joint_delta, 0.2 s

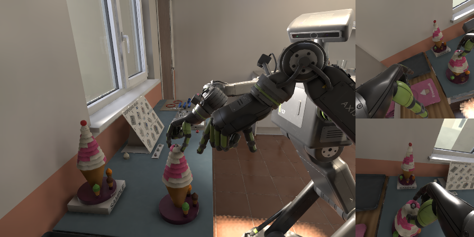R joints 86 2 -79 84 39 -98 123, 570 78 286, 29 33 -90, 76 -65 1, 26, tips 15 18 124, 16 73 125, 6 45 63, -10 43 56, -22 42 51. L joints 75 66 -33 101 83 -95 27, 472 353 417, -1 -18 -98, -100 8 0, 72, tips 15 12 123, 15 -106 124, 7 -43 74, -10 -40 66, -22 -40 59. Torso joints 450. Base. Camera 608 759 648, -7 -93 -35, -100 9 -4

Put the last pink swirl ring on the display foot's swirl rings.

R494501496502495503503485t500508499i500493499m500500500r500500500l500500500 L500500500500500500500499t500500500i500499500m500500500r500500500l500500500 B500500500
